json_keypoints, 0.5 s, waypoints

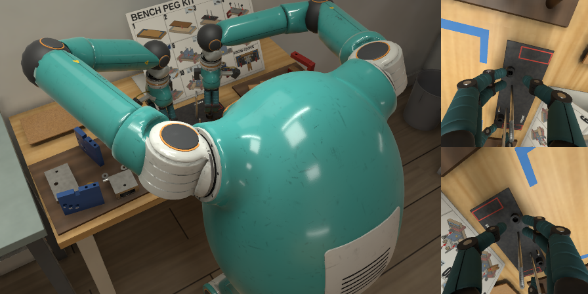R 436 -74 61, 0 -1 -100, -90 44 -1, 26, tips 0 -22 145, 12 21 147, -12 21 147. L 446 88 61, 2 2 -100, 99 15 2, 26, tips 0 22 145, 12 -21 146, -12 -21 146. Base. Camera -355 417 934, 54 -37 -75, -53 -85 3
{"right": {"points": [435.6, -72.6, 180.5, 456.7, -83.6, 60.7, 415.6, -63.7, 60.3], "thumb": [0.0, -22.1, 145.5], "index": [11.5, 20.6, 147.0], "middle": [-11.5, 20.6, 147.0]}, "left": {"points": [443.0, 85.6, 180.7, 468.3, 91.1, 61.3, 422.9, 84.3, 60.2], "thumb": [0.0, 22.0, 145.2], "index": [11.5, -21.0, 146.1], "middle": [-11.5, -21.0, 146.1]}, "base": [0.0, 0.0, 0.000]}

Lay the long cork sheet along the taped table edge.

{"right": {"points": [436.9, -73.5, 156.6, 457.0, -83.6, 36.5, 415.5, -63.5, 36.7], "thumb": [0.0, -22.8, 145.7], "index": [11.5, 21.1, 147.1], "middle": [-11.5, 21.1, 147.1]}, "left": {"points": [440.9, 85.5, 157.5, 463.9, 89.4, 37.4, 417.6, 82.0, 37.5], "thumb": [0.0, 21.9, 144.9], "index": [11.5, -21.7, 146.2], "middle": [-11.5, -21.7, 146.2]}, "base": [-0.1, 0.0, 0.000]}
